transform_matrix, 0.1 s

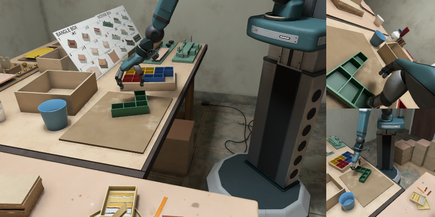R 596 -264 93, -5 -4 -100, 92 -40 -3, 68, tips 15 5 124, 21 88 125, 4 89 125. Base. Camera 982 706 555, -42 -76 -49, -87 50 -3
matrix: 0.395 0.918 -0.047 0.596 0.917 -0.396 -0.036 -0.264 -0.051 -0.029 -0.998 0.093; gripper: 0.068; thumb: 0.015 0.005 0.124; index: 0.021 0.088 0.125; middle: 0.004 0.089 0.125
base: 0.000 0.000 0.000

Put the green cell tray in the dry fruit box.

matrix: 0.370 0.928 -0.036 0.624 0.929 -0.370 0.001 -0.219 -0.012 -0.034 -0.999 0.093; gripper: 0.069; thumb: 0.015 0.005 0.125; index: 0.021 0.089 0.125
